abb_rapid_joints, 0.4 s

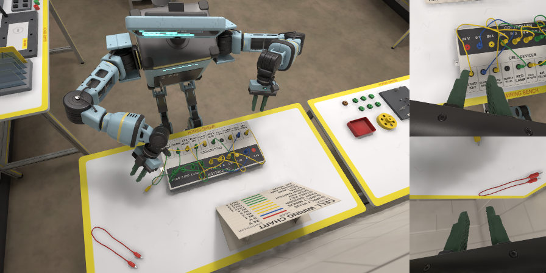R joints 134 37 -109 102 -119 104 123, 585 -311 171, 35 -64 -69, 88 48 0, 28. L joints 139 65 -83 122 -85 87 -141, 474 266 282, 40 -15 -90, -35 -94 0, 28. Torso joints 380. Base. Camera 912 -181 1056, -42 20 -88, 31 95 7
T_ROB_R: MoveAbsJ [133.8,37.2,-109.1,102.1,-118.9,104.1,122.6], vmax, fine, tool0;
T_ROB_R: g_MoveTo 27.8;
T_ROB_L: MoveAbsJ [139.2,64.6,-82.8,122.4,-84.7,86.9,-140.6], vmax, fine, tool0;
T_ROB_L: g_MoveTo 27.8;
Set_torso [380.0];
Set_base [0.0,0.0,0.0];

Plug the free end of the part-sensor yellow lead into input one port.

T_ROB_R: MoveAbsJ [133.0,37.1,-108.5,101.3,-118.2,103.3,122.3], vmax, fine, tool0;
